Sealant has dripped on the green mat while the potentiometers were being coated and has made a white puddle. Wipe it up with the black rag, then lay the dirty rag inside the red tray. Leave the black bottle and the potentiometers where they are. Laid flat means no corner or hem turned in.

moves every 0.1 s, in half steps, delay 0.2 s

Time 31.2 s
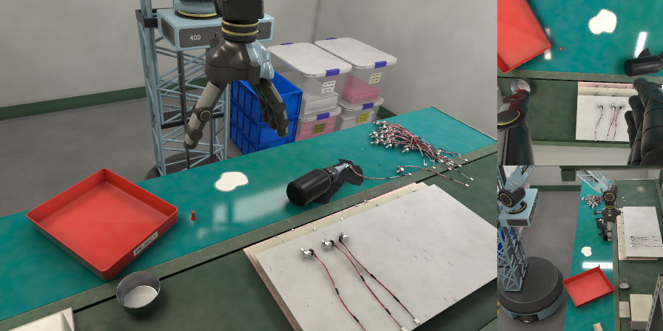C537 R499586396500600500588500547152t500408676i530590678m500590678r470590678e470449485

hold
Ri500503499r500503499
Ri500513494r500513494
Ri500520490r500520490
Ri500528483r500528483
Ri500522485r500522485
Ri500512491r500512491
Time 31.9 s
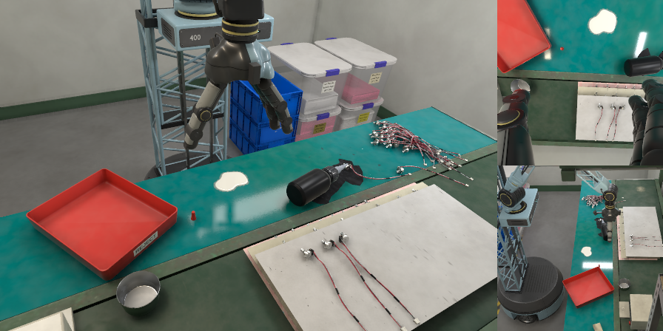C537 R499586396500600500588500547152t500408676i530610668m500590678r470610668e470449485

Ri500506495r500506495
Ri500503497r500503497
hold
R509506511t500504500i500502498m500497500r500502498
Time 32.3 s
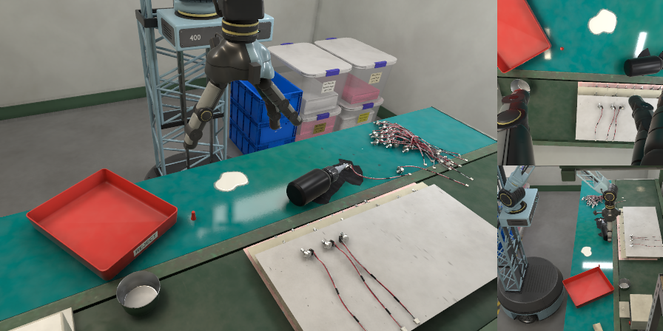C537 R499586396500600500588500547152t500407676i530623659m500590678r470623659e470449485

R523518531t500507500m500493500
R539530553500498500500t500510500m500490500
R550538567t500510500m500490500
R555542574500498500500t500510499m500490499
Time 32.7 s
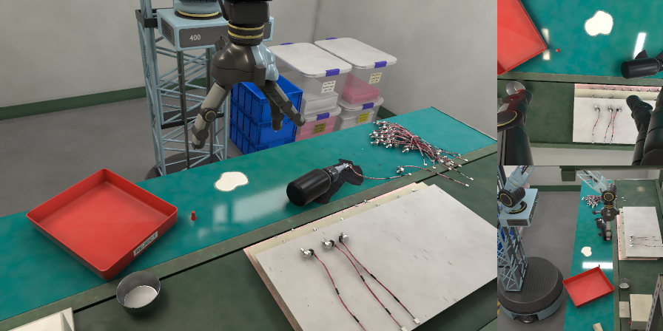C537 R504590402500600500588500547145t500414676i530622660m500583679r470622660e472448486

R557544577500496500500t500508499m500490499
R557544577t500507500m500490500
R557544577t500506500m500489500
R556544576502496499500t500507500m500489500
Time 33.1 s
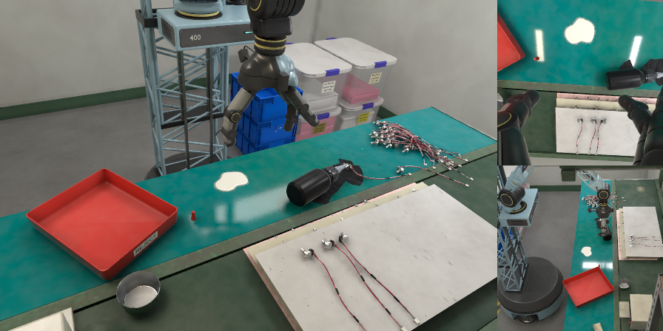C537 R516600419499600499587501549122t500425676i530622660m500570678r470622660e479447489

R556544576t500507500m500488500
R557544577t500508500m500489500
R557544577500498500500t500508500m500489500
R556544576500496500500t500509500m500489500
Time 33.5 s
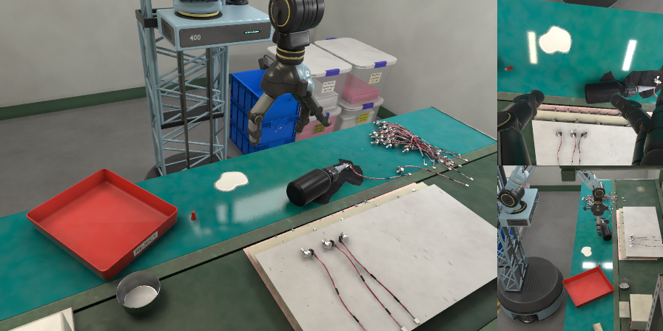C537 R529610436500600500586500550101t500432676i530622660m500556678r470622660e488448491

R553542575t500509500m500488500
R546534563499498498500t500509499m500488500
R534526546t500509500m500488500
R519516529502498499500t500509500m500495500
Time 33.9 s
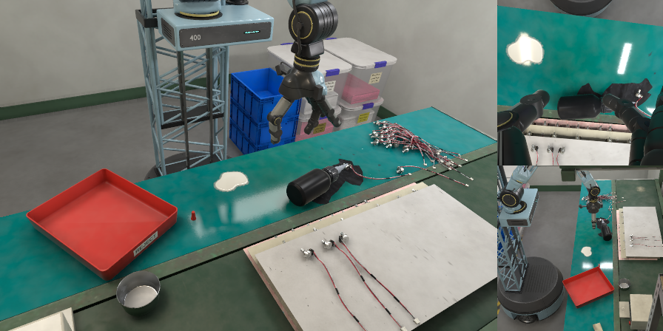C537 R540619451500600499585501552078t500442676i530622660m500543678r470622660e499450493

Rt500510500m500495500
Rt500511500m500496500
Rt500511500
R500500500t500512500
